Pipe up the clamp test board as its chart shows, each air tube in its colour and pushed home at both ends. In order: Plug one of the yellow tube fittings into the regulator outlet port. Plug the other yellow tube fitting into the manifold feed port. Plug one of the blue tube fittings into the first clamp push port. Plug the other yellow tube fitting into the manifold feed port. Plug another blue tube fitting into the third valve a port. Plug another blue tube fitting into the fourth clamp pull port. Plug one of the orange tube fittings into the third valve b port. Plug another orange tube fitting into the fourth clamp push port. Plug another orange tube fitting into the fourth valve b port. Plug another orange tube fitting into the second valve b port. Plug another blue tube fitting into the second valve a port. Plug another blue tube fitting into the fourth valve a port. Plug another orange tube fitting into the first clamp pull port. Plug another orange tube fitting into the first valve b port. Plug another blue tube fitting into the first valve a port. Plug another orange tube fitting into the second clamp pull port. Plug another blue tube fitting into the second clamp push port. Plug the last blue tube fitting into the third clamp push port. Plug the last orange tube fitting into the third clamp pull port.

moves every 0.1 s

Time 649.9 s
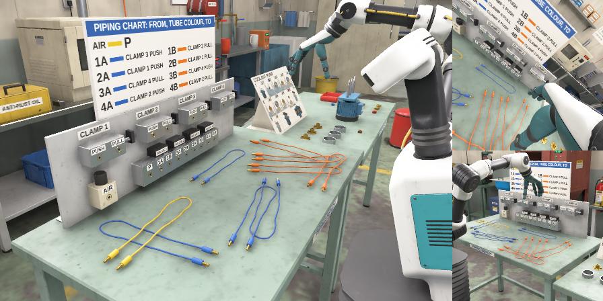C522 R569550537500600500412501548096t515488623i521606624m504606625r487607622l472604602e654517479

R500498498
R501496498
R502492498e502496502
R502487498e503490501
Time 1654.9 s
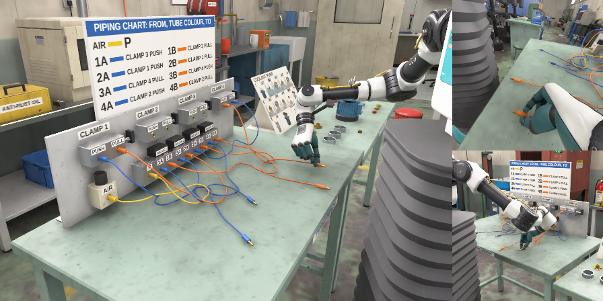C522 R580625526538588471440500420001t516534625i516556626m507545566r490542559l479540553e648560542

R499497484500504500500
R499497483500504500500
R499498482500505500500
R498497483500505500500
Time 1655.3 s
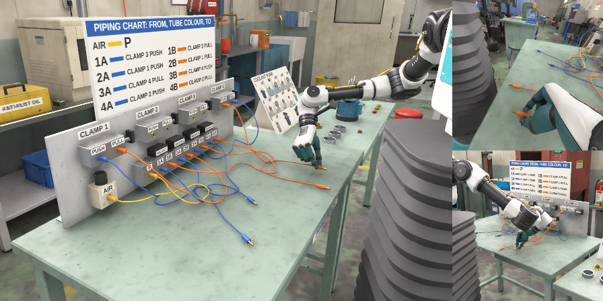C522 R579624519536588469434500425001t516534625i516556626m507545566r490542559l479540553e651558542

R498498483500504500500
R497498483500504500500
R498498483500505500500
R498498483500505500500
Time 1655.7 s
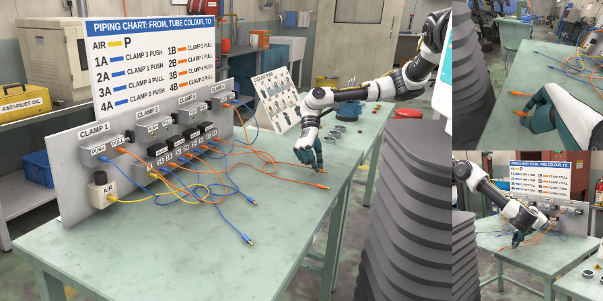C522 R578623513534588467430501429001t516534625i516556626m507545566r490542559l479540553e653559541

R498499484500504500500
R498499484500504500500
R498499484500504500500
R498499484500504500500
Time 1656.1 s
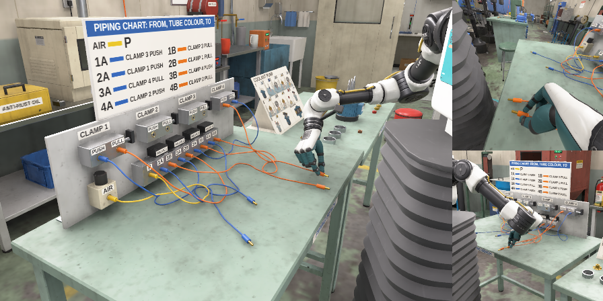C522 R577623506532588465425501434001t516534625i516556626m507545566r490542559l479540553e655561539

R498500484500505500500t502506498i501494498m500499501r500500501l500500501
R499499484500505500500
R499500483500504500500
R498500483500504500500
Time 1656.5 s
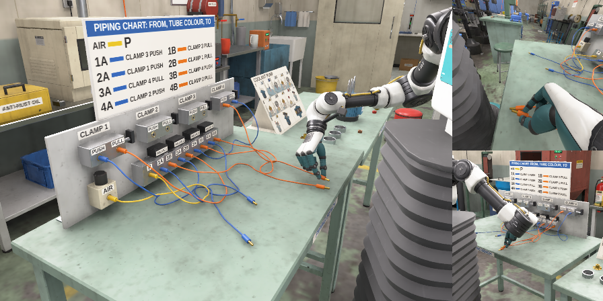C522 R577624499530588462421501439001t517534625i516556626m507544567r490542560l479540554e658564536

R498500485500504500500
R498499487501504500500
R498499489
R499499492500502500500
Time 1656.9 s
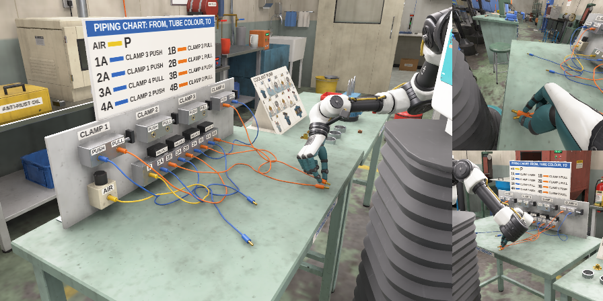C522 R576624494528588462418501443001t517534625i516556626m507544567r490542560l479540554e660568531

R499499495
hold
hold
hold
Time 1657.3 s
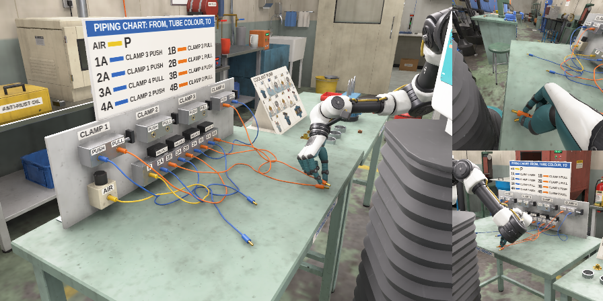C522 R576624493527588461417501444001t517534625i516556626m507544567r490542560l479540554e660569531

R497500500500497500500
R495501500500493500500
R494501500500492500500
R495500501500493500500
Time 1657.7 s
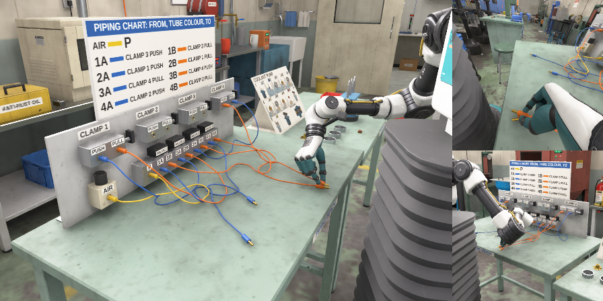C522 R575625494530588463422500438001t517534625i516556626m507544567r490542560l479540554e657572528

R497499500
hold
hold
R500500499
R500501499
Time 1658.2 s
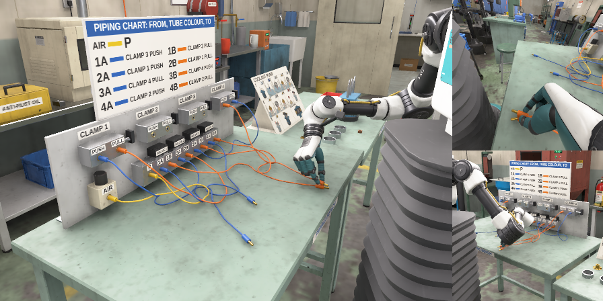C522 R574625494531588464424500435001t517534625i516556626m507544567r490542560l479540554e655574527

Rt500506498
R499501499
R499501500
hold
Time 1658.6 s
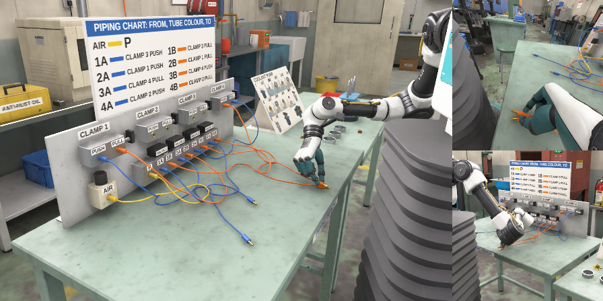C522 R574626494531588464424500435001t517534624i516555626m507544567r490542560l479540554e655574527

hold
hold
hold
hold
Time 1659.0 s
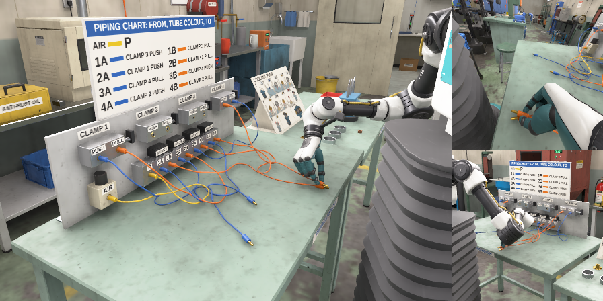C522 R574626494531588464424500435001t517534624i516555626m507544567r490542560l479540554e655574527

Rt500503499i501497499
Rt500501500i500499500
Rt500498500i500502500
Rt500497500i499503500
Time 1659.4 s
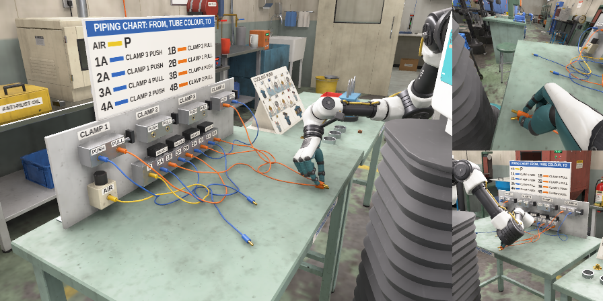C522 R574626494531588464424500435002t517533625i516556626m507544567r490542560l479540554e655574527

hold
Rt500499500
Rt500502500i500503500m500500502r500500502l500500502
R500499499t499502500m500499503
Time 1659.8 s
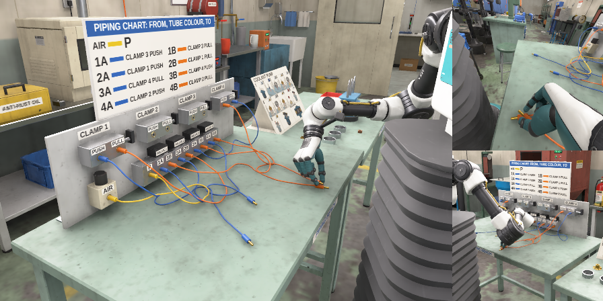C522 R574626494531588464424500435005t517531624i516559626m507544568r490542560l479540555e655574527

R500500499t499502500m500499503
Rm500500502r500500502l500500502
R500501499m500500502
Rl500499501
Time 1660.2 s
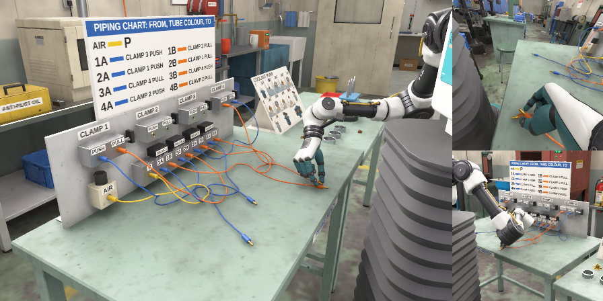C522 R574626494531588464424500435004t516533625i516561626m507543571r490541563l478540557e655574526

Rm500500501r500499501
R500500499
hold
hold
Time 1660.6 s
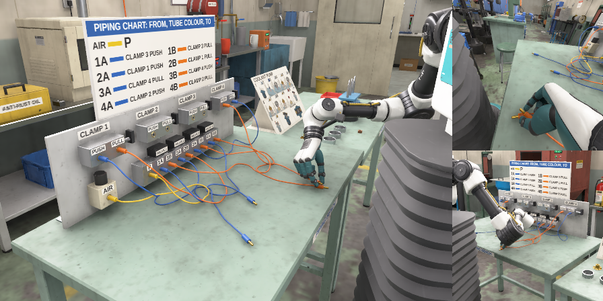C522 R574627494531588464424500435004t516533625i516561626m507543572r490541564l478539557e655575526

R499499499
hold
hold
Rt500497500i499503500
